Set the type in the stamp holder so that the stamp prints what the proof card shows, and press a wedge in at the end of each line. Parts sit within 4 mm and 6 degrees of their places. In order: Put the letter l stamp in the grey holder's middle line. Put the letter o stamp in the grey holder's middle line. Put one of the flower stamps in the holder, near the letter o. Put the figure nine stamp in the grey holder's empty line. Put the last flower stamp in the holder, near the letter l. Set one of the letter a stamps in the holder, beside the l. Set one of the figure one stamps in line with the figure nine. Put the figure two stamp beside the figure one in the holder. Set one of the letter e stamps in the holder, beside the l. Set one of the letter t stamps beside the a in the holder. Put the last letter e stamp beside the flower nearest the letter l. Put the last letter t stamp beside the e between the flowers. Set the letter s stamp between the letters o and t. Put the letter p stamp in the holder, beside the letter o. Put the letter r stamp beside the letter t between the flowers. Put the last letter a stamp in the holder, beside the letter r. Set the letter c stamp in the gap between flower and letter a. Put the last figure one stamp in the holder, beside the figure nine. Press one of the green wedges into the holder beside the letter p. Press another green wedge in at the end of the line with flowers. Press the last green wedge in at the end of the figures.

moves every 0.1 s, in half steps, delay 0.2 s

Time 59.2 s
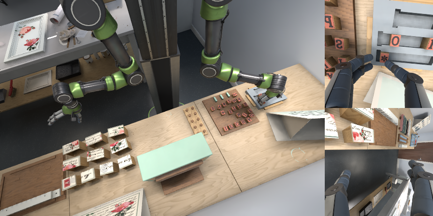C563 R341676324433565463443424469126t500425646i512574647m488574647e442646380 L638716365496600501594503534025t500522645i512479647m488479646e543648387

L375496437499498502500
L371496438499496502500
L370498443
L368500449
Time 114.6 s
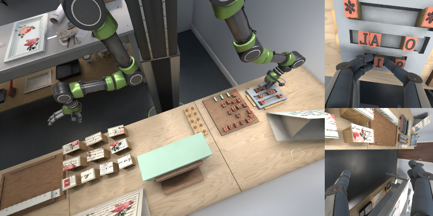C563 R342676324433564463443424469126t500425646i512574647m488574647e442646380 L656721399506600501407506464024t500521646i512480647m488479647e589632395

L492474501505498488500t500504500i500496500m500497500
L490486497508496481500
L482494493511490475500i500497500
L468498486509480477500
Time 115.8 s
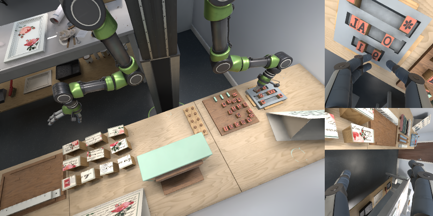C563 R341676324433565463443424469126t500425646i512574647m488574647e442646380 L638716392514598513431519430031t500525646i512476647m488476647e557646391

L430500475487452510500
L430498475488452508500
L430498475488452505500
L430498475490452505500
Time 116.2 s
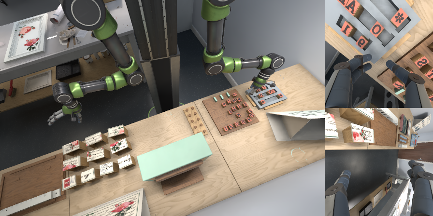C563 R341676324433565463443424469126t500425646i512574647m488574647e442646380 L627716388506599509452511413032t500525646i512476647m488476647e547647390

L428498473492450504500
L428498473493450502500
L428498473494450500500
L430498475497450500500
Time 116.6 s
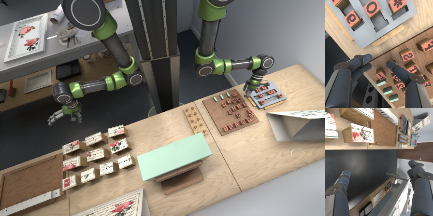C563 R341676324433565463443424469126t500425646i512574647m488574647e442646380 L616716384502600506477506403032t500525646i512476647m488476647e534648389

L430498475497450500500
L430498475500450500500
L430500475500450500500
L431500476500452500500
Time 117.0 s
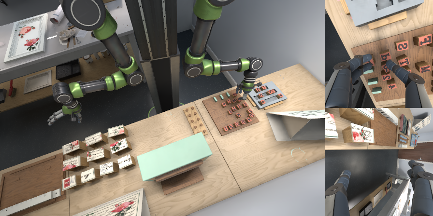C563 R341676324433565463443424469126t500425646i512574647m488574647e442646380 L604716379500600505504505400032t500525646i512476647m488476647e519646388

L437502478498456499500
L447506482498462499500
L459510486498472499500
L475510492500482500500
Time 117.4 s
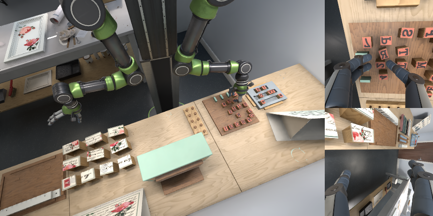C563 R341676324433565463443424469126t500425646i512574647m488574647e442646380 L594716375499600505529505404032t500525646i512476647m488476647e505642389

L487510497500490500500
L496506499
hold
hold
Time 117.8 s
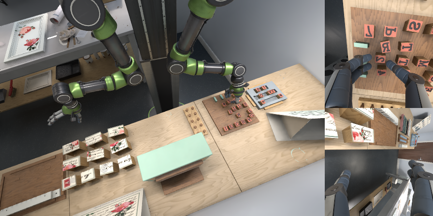C563 R341676324433565463443424469126t500425646i512574647m488574647e442646380 L591718374499600504537504407032t500525646i512476647m488476647e502641390

hold
hold
hold
L502502501
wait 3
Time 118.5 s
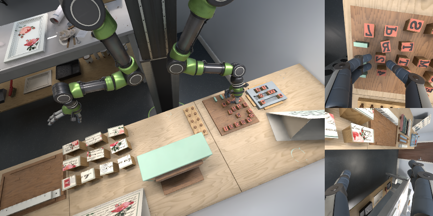C563 R341676324433565463443424469126t500425646i512574647m488574647e442646380 L591718374499600504537504407032t500525646i512476647m488476647e502641390

L501506498
L503514497499500502500
L503522497
L504526498
L503524500
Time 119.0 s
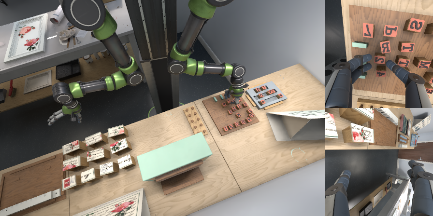C563 R341676324433565463443424469126t500425646i512574647m488574647e442646380 L591720374499600504537504407032t500525646i512476647m488476647e502641390

L502520501
hold
hold
hold
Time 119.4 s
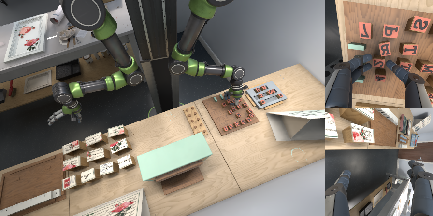C563 R341676324433565463443424469126t500425646i512574647m488574647e442646380 L591723374498600504537504407032t500525646i512476647m488476647e504641390

hold
Lt500494500i500506500m500505500
hold
Lt500494500i500506500m500505500
Lt500498499i500502499m500501499
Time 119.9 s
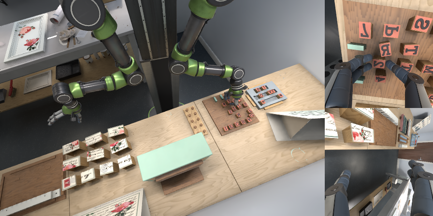C563 R341676324433565463443424469126t500425646i512574647m488574647e442646380 L591723374498600504537504407025t500522646i512479647m488479647e504641390

Lt500495498i500504498m500503499
Lt500492497i500506498m500506498
Lt500491497i500507498m500507498
hold
Li500508498m500507498
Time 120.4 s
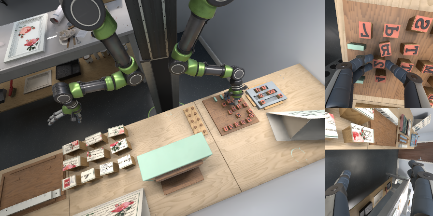C563 R341676324433565463443424469126t500425646i512574647m488574647e442646380 L591723374498600504537504407024t500521645i512480647m488480647e504641390

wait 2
L500490500
L499478502
L499462502
L500452503
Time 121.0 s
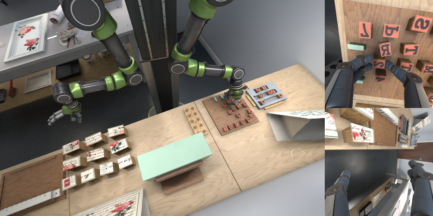C563 R341676324433565463443424469126t500425646i512574647m488574647e442646380 L591723374498600504537504407023t500520645i512480647m488480647e503641390

L505452504
L513456506
L529470512
L549484520
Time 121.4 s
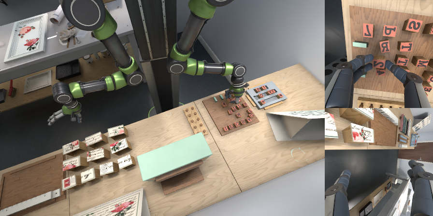C563 R341676324433565463443424469126t500425646i512574647m488574647e442646380 L591716374499600504537504407023t500520645i512480647m488480647e502641390

L576496530
L598500539500502500500
L614500544
L620498547
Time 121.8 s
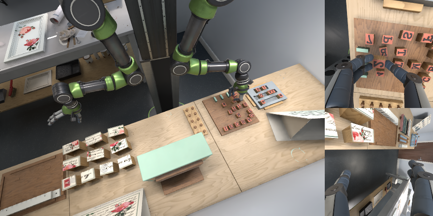C563 R341676324433565463443424469126t500425646i512574647m488574647e442646380 L601713378499600504537504407023t500520645i512480647m488480647e511644388

L622498545500502500500
L620498544
L620498544500502500500
L620498547
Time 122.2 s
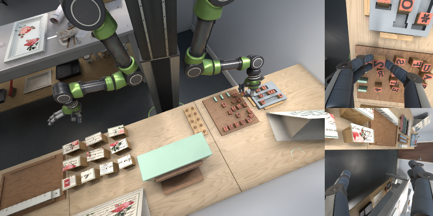C563 R341676324433565463443424469126t500425646i512574647m488574647e442646380 L620713385498600504536504407023t500520645i512480647m488480647e530647388

L621498549
L621498549501502498500
L619498548
L616498546
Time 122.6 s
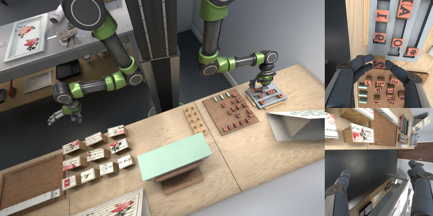C563 R341676324433565463443424469126t500425646i512574647m488574647e442646380 L637713391498600503535504406023t500520645i512480647m488480647e551647392

L603502540500502500500
L585506533
L556510524
L534512516
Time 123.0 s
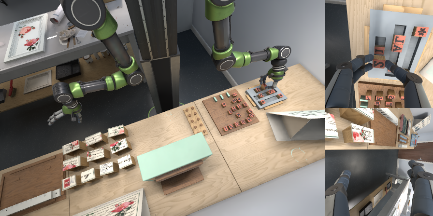C563 R342676324433565463443424469126t500425646i512574647m488574647e442646380 L655714398498600504534504406023t500520645i512480647m488480647e569642396

L514510509
L505508504
hold
hold
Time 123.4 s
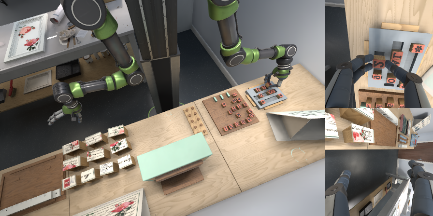C563 R342676324433565463443424469126t500425646i512574647m488574647e442646380 L661716401498600504534504406023t500520645i512480647m488480647e575640398

hold
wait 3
L497498500
hold
hold
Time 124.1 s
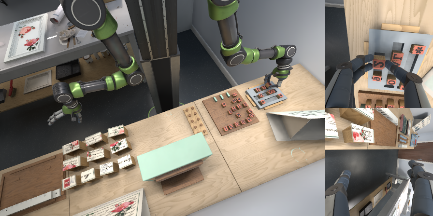C563 R342676324433565463443424469126t500425646i512574647m488574647e442646380 L661716401498600504534504406023t500520645i512480647m488480647e575640398

L497498500501500498500
L497498500503500497500
L497500500504502495500
L497502500
L498506499504500498500
L498508499504500501500
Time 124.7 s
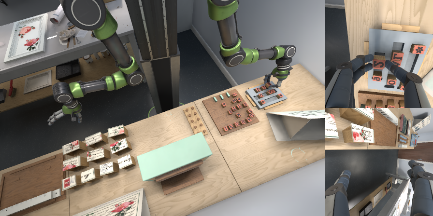C563 R342676324433565463443424469126t500425646i512574647m488574647e442646380 L661717401500600505533505406023t500520645i512480647m488480647e573640397

L500510497507500504500
L501510498510500503500
L500510497510500503500
L498508496513500503500
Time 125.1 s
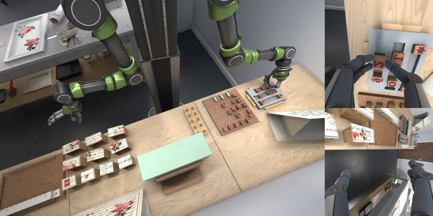C563 R341676324433565463443424469126t500425646i512574647m488574647e442646380 L661718401499600508533508406023t500520645i512480647m488480647e574640396

L500506497510500503500
L498506499
L498504499
L498504499
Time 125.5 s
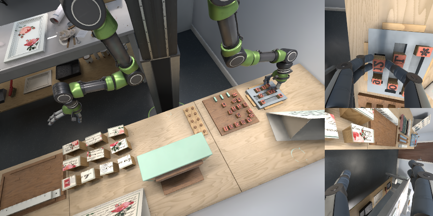C563 R342676324433565463443424469126t500425646i512574647m488574647e442646380 L661720400497599514533515407023t500520645i512480647m488480647e575640395

hold
L498500499
L498502499498500499500
L497502500494500498500
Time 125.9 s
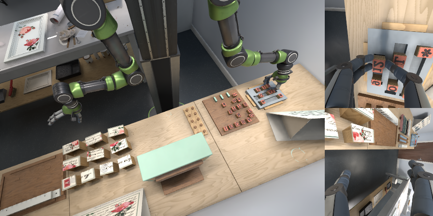C563 R342676324433565463443424469126t500425646i512574647m488574647e442646380 L661720400497599515533515407023t500520645i512480647m488480647e576639395

L497504503493500496500
L496506505488500495500
L496508505488500495500
L496510505488500495500
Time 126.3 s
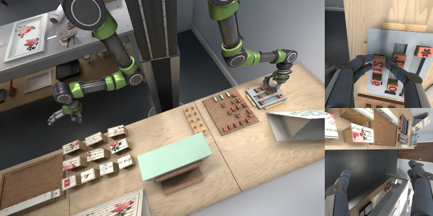C563 R341676324433565463443424469126t500425646i512574647m488574647e442646380 L661721400498599512533512407023t500520645i512480647m488480647e575639396

L496510505490500497500
hold
L499502502
hold
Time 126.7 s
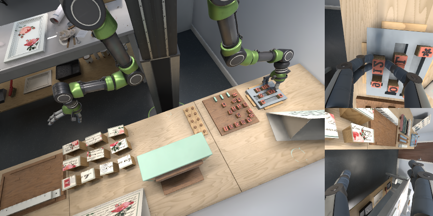C563 R342676324433565463443424469126t500425646i512574647m488574647e442646380 L661722401500600506533506406023t500520645i512480647m488480647e575640397

hold
hold
L499500502
L499502502t500495499i500506498m500506498
Lt500498499i500502499m500502499
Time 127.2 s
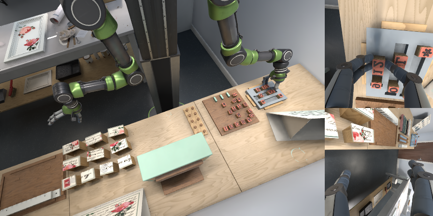C563 R341676324433565463443424469126t500425646i512574647m488574647e442646380 L661722401500600505533505406023t500520645i512480647m488480647e575640397

Lt500501500i500499500m500499500
Lt500502500i500498500m500497500
Lt500503500i500497500m500497500
hold
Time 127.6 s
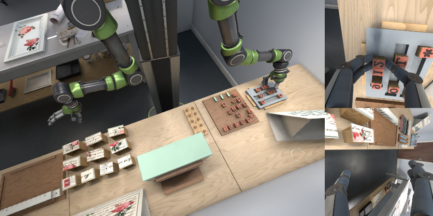C563 R342676324433565463443424469126t500425646i512574647m488574647e442646380 L661723401500600505533505406026t500522645i512478647m488478646e575639397

Lt500501500i500498500
hold
Li500499500
hold
hold
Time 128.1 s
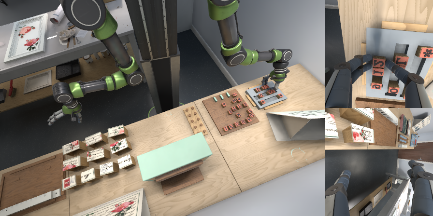C563 R342676324433565463443424469126t500425646i512574647m488574647e442646380 L661723401500600505533505406030t500524645i512475647m488476646e575639397

L500490500
L498480499t500501500
L498466499
L494460498
L485466487
L471476475
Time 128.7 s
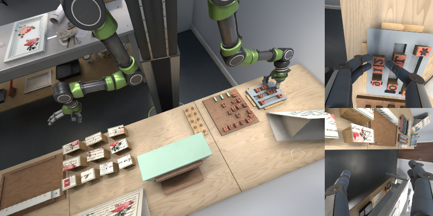C563 R342676324433564463443424469126t500425646i512574647m488574647e442646380 L661718401500600505533505406031t500524645i512475647m488476646e574640397

L452488454i500501500
L434494436
L415498421
L403500413499500502500
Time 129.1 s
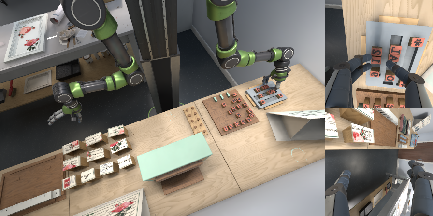C563 R342676324433564463443424469126t500425646i512574647m488574647e442646380 L654716393500600505533505406031t500524645i512476647m488476646e566643394

L399500409
L397500408497502500500
L396498407
L394498408
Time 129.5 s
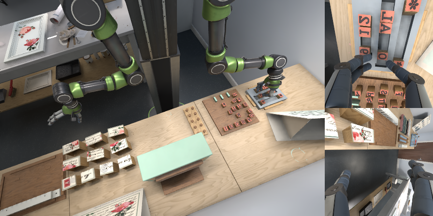C563 R341676324433565463443424469126t500425646i512574647m488574647e442646380 L640716380500600505533505406031t500524645i512476647m488476646e549647390

L393496407
L394498408499500502500
L397500408
L400502408
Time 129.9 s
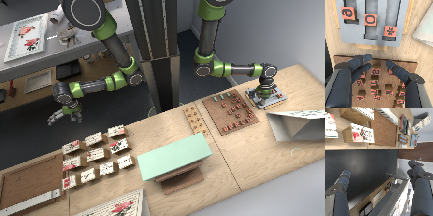C563 R341676324433565463443424469126t500425646i512574647m488574647e442646380 L621716363500600505533505406031t500524645i512476647m488476646e533648390

L401500406496502502500
L400500405
L400500405
L398502406
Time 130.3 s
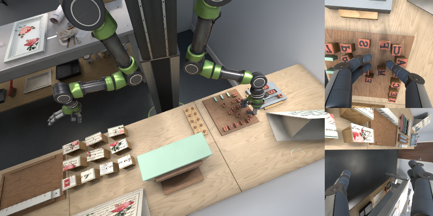C563 R341676324433565463443424469126t500425646i512574647m488574647e442646380 L608716350500600505532504405031t500525645i512476647m488476646e523646395

L403502410
L409502418
L425504434
L442506448
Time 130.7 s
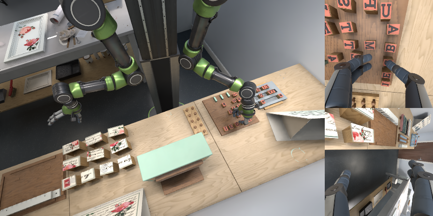C563 R341676324433565463443424469126t500425646i512574647m488574647e442646380 L590716333500600504532504405031t500525645i512476647m488476646e521645403

L463508469
L480508483
L492504494
L497502497499500502500
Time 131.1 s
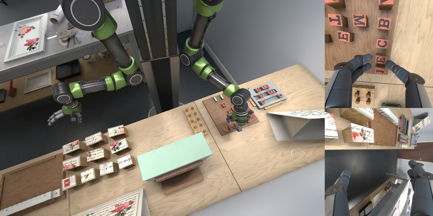C563 R341676324433565463443424469126t500425646i512574647m488574647e442646380 L584718328500600504532504405031t500525645i512476647m488476646e523645406

hold
hold
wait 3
L503500503
hold
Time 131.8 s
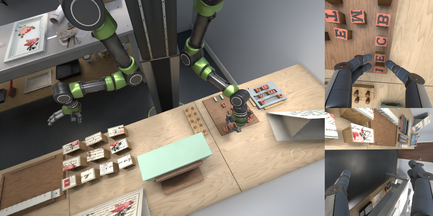C563 R341676324433565463443424469126t500425646i512574647m488574647e442646380 L584718328499600503532503405031t500525645i512476647m488476646e523645406

hold
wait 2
L502506501
L503514500
L503522500502498501500
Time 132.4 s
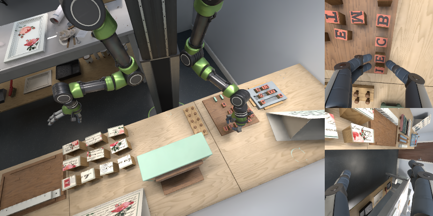C563 R341676324433565463443424469126t500425646i512574647m488574647e442646380 L584718328499600503532503405031t500525645i512476647m488476646e523645405

L503528500
L503526500
L500522500
hold
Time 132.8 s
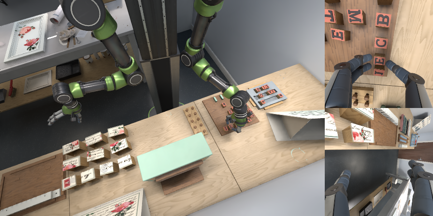C563 R341676324433565463443424469126t500425646i512574647m488574647e442646380 L585721328498600504533504406031t500525645i512476647m488476646e524646404

L499506502
hold
hold
Lt500496500i500506500m500505500
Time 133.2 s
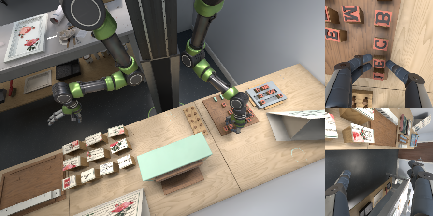C563 R341676324433565463443424469126t500425646i512574647m488574647e442646380 L585724328498600504533504406031t500525645i512476647m488476646e524646404

hold
Lt500496500i500506499
Lt500499500i500502499m500501500
Lt500496499i500504499m500502499
Lt500493497i500506498m500505498
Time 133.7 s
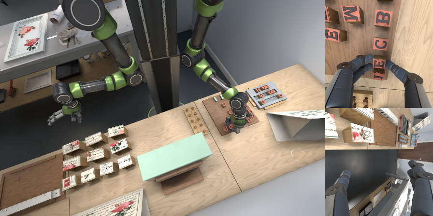C563 R341676324433565463443424469126t500425646i512574647m488574647e442646380 L585724328498600504533504406025t500522646i512480647m488479647e524646404

Lt500491497i500507498m500506498
hold
Li500508498
hold
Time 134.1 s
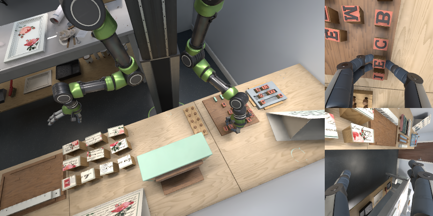C563 R341676324433565463443424469126t500425646i512574647m488574647e442646380 L585724328498600504533504406023t500521645i512481647m488480646e524646404

hold
L502488501
L502476501
L500460500
L499452502
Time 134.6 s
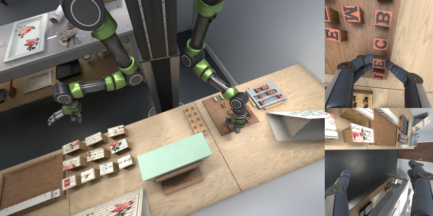C563 R341676324433565463443424469126t500425646i512574647m488574647e442646380 L585722327498600504533504406023t500521645i512481647m488480646e524646404

L502450504
L511456509
L529470522
L548484536
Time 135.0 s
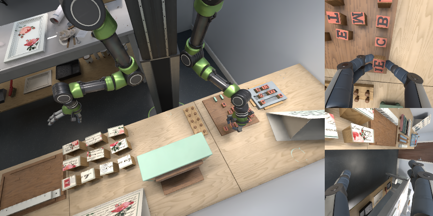C563 R341676324433565463443424469126t500425646i512574647m488574647e442646380 L585714328498600504533504406023t500521645i512481647m488480646e523645405

L575492550
L598494564
L610496577500498500500
L615498587
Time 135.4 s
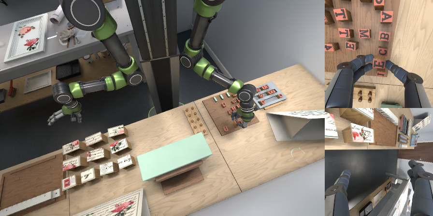C563 R341676324433565463443424469126t500425646i512574647m488574647e442646380 L595713335498600504533504406023t500521645i512481647m488480646e522646401

L618500592
L623500593
L624500595501498498500
L624498595
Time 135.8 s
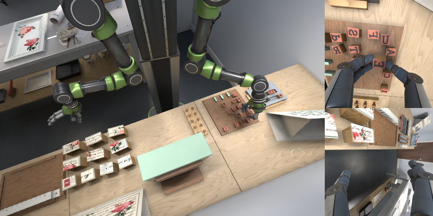C563 R341676324433565463443424469126t500425646i512574647m488574647e442646380 L614713348498600503533504406023t500521645i512481647m488480646e529647392

L623496593
L623494593
L620492591
L620492588501498498500
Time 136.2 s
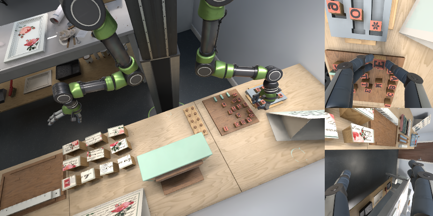C563 R341676324433565463443424469126t500425646i512574647m488574647e442646380 L633713363498600503534504406023t500521645i512481647m488480646e544647389

L620494588
L618498587
L616498585501498498500
L611500583
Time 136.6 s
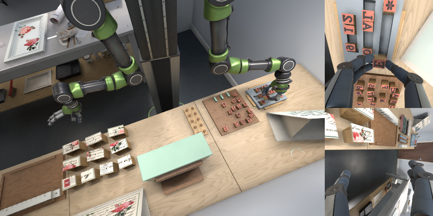C563 R341676324433565463443424469126t500425646i512574647m488574647e442646380 L653712377498600503535504406023t500521645i512481647m488480646e562644390

L596502573
L576508562
L552514544
L532516527
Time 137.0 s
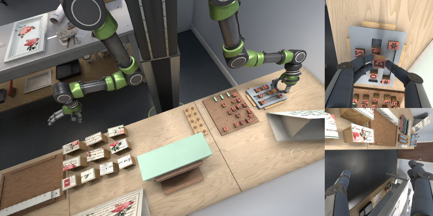C563 R342676324433564463443424469126t500425646i512574647m488574647e442646380 L670713390498600504535504407023t500521645i512481647m488480646e580637394

L515514513
L506510505
hold
L499502502
